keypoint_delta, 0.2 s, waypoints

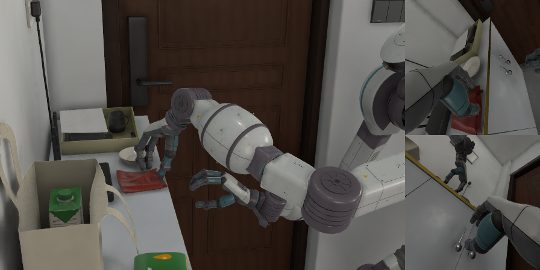R -3 875 1648, -96 27 -1, -27 -96 -1, 48, tips 21 24 153, 30 92 154, 6 93 154. L -128 696 1473, -20 97 -14, 68 3 -73, 45, tips 21 -25 153, 30 -91 155, 6 -91 155. Camera 1679, 1 37 93, 100 -1 0

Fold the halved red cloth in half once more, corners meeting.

R500500499502504501499495501t500500500i500500500m500500500 L501508498501501500495499506t500500500i500500500m500500500
